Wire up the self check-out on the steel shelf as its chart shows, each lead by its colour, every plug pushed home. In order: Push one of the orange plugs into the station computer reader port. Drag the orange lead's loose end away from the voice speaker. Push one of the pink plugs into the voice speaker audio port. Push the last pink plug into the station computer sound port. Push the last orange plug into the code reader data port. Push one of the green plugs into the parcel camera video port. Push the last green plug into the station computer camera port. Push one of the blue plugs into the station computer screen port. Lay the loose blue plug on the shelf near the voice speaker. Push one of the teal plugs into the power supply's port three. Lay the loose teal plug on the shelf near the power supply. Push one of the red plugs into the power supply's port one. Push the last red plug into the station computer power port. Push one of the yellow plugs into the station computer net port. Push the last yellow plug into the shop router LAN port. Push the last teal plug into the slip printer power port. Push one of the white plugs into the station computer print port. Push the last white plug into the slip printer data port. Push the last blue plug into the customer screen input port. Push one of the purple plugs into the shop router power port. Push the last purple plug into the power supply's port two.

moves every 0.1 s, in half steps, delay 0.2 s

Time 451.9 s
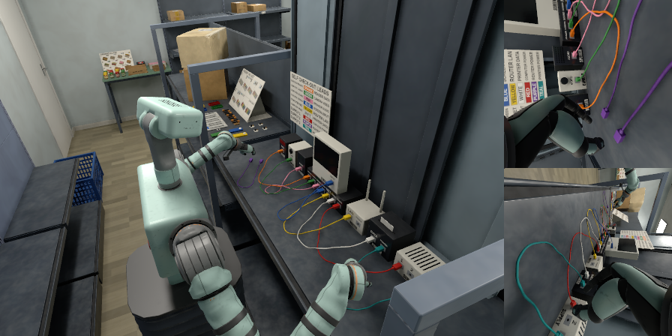C532 R567688393569572510485500599014t512520605i513558605m505536562e491690331 L482699607511572568401499517017t513481604i513440605m505463563e397685545

L500500517
L498496505502502499500
hold
L499498496
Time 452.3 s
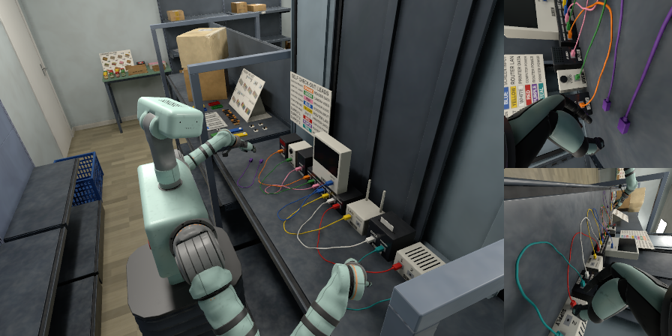C532 R568688393569572510485500599014t512520605i513558605m505536562e492690331 L483700612517571568403500524017t513481604i513440605m505463563e398683547

L499500496
L500510500
L500522504
L497536510
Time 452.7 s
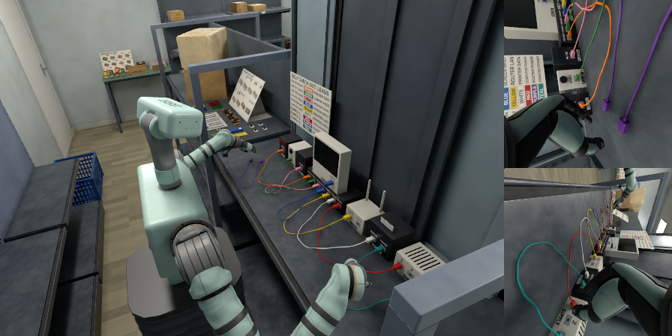C532 R567688393569572510485500599014t512520605i513558605m505536562e492690331 L483701612517571568403500524017t513481604i513440605m505463563e399684546

L495548510
L497548508
L497538503
L498524501499502498500
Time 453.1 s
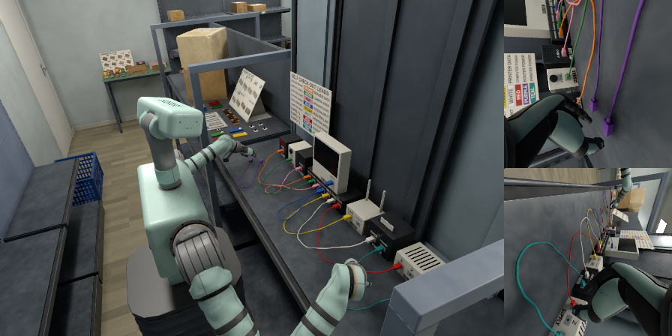C532 R567688393569572510485500599014t512520605i513558605m505536562e492690331 L482711614517571568403500524017t513481604i513440605m505463563e400687544

L499514498
hold
hold
L497500499t501497500i500503500
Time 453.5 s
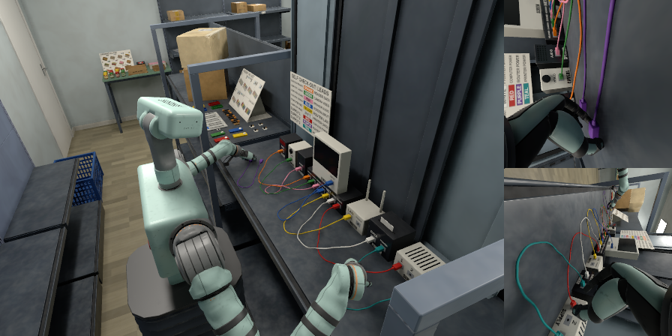C532 R567688392569572510485500599014t512520605i513558605m505536562e492690331 L483715614518571568403501525017t512481604i512440605m505463563e401688544

Lt501495500i501505500
Li501506500
Lt501496500i501506500
Lt501496500i501507499
Li501507499
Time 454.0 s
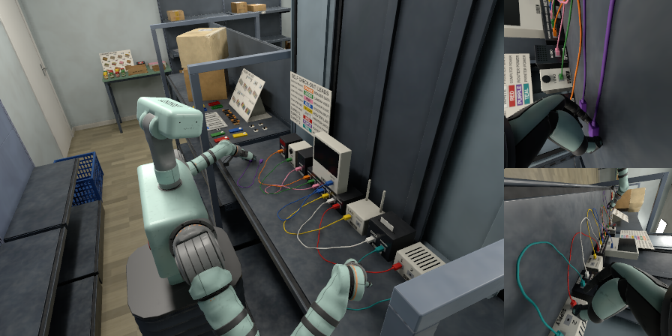C532 R567688392569572510485500599014t512520605i513558605m505536562e492690331 L483715614518571568403501525012t512478604i512442606m505464562e401688544

Lt501497500i501507499
Lt501496500
Li501505500
Lt501496500i501505500
